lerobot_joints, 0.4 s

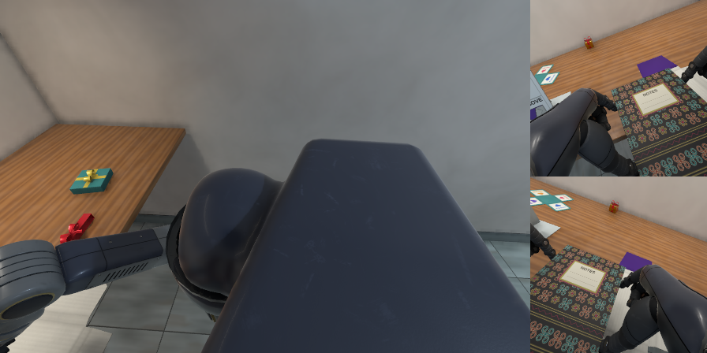R joints 45 47 -67 123 37 -90 57, 447 -85 120, 1 36 -93, 100 -1 0, 62, tips 12 -7 123, 15 96 127, 6 44 74, -10 40 66, -21 39 60. L joints 41 49 -69 122 35 -91 64, 445 66 119, 1 -37 -93, -100 -3 0, 61, tips 13 7 124, 15 -96 126, 6 -43 74, -10 -41 66, -21 -39 60. Torso joints 506. Base. Head -84 42. Camera 42 -82 575, 8 -74 -67, -99 -11 0
{"right_j1.pos": 45.4, "right_j2.pos": 47.0, "right_j3.pos": -66.6, "right_j4.pos": 122.7, "right_j5.pos": 37.2, "right_j6.pos": -90.4, "right_j7.pos": 57.5, "right_grip.pos": 64, "right_thumb_x.pos": 12.4, "right_thumb_y.pos": -7.0, "right_thumb_z.pos": 123.4, "right_index_x.pos": 15.2, "right_index_y.pos": 95.6, "right_index_z.pos": 126.5, "right_middle_x.pos": 6.2, "right_middle_y.pos": 43.7, "right_middle_z.pos": 74.1, "right_ring_x.pos": -9.7, "right_ring_y.pos": 40.4, "right_ring_z.pos": 66.0, "right_little_x.pos": -21.0, "right_little_y.pos": 38.8, "right_little_z.pos": 59.8, "left_j1.pos": 41.4, "left_j2.pos": 49.0, "left_j3.pos": -68.7, "left_j4.pos": 122.4, "left_j5.pos": 35.0, "left_j6.pos": -90.7, "left_j7.pos": 63.9, "left_grip.pos": 64, "left_thumb_x.pos": 12.8, "left_thumb_y.pos": 6.6, "left_thumb_z.pos": 123.6, "left_index_x.pos": 15.3, "left_index_y.pos": -96.5, "left_index_z.pos": 126.1, "left_middle_x.pos": 6.0, "left_middle_y.pos": -43.3, "left_middle_z.pos": 74.2, "left_ring_x.pos": -9.7, "left_ring_y.pos": -40.6, "left_ring_z.pos": 66.0, "left_little_x.pos": -21.5, "left_little_y.pos": -39.0, "left_little_z.pos": 59.8, "t1.pos": 506.3, "forward.pos": 0.0, "left.pos": 0.0, "turn_left.pos": 0.0, "pan.pos": -83.9, "tilt.pos": 41.9}

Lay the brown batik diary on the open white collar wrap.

{"right_j1.pos": 44.3, "right_j2.pos": 47.0, "right_j3.pos": -66.9, "right_j4.pos": 123.0, "right_j5.pos": 37.6, "right_j6.pos": -89.9, "right_j7.pos": 58.0, "right_grip.pos": 60, "right_thumb_x.pos": 21.4, "right_thumb_y.pos": -5.2, "right_thumb_z.pos": 124.2, "right_index_x.pos": 22.3, "right_index_y.pos": 92.1, "right_index_z.pos": 127.8, "right_middle_x.pos": 6.2, "right_middle_y.pos": 43.9, "right_middle_z.pos": 74.2, "right_ring_x.pos": -9.7, "right_ring_y.pos": 40.5, "right_ring_z.pos": 65.9, "right_little_x.pos": -20.7, "right_little_y.pos": 38.8, "right_little_z.pos": 59.9, "left_j1.pos": 41.6, "left_j2.pos": 48.7, "left_j3.pos": -69.0, "left_j4.pos": 122.9, "left_j5.pos": 35.6, "left_j6.pos": -89.8, "left_j7.pos": 63.5, "left_grip.pos": 48, "left_thumb_x.pos": 22.8, "left_thumb_y.pos": 4.7, "left_thumb_z.pos": 124.6, "left_index_x.pos": 22.3, "left_index_y.pos": -90.3, "left_index_z.pos": 127.9, "left_middle_x.pos": 6.0, "left_middle_y.pos": -43.2, "left_middle_z.pos": 73.6, "left_ring_x.pos": -9.8, "left_ring_y.pos": -40.8, "left_ring_z.pos": 66.1, "left_little_x.pos": -20.5, "left_little_y.pos": -39.0, "left_little_z.pos": 59.9, "t1.pos": 506.4, "forward.pos": 33.2, "left.pos": -93.1, "turn_left.pos": 0.2, "pan.pos": -83.9, "tilt.pos": 41.9}
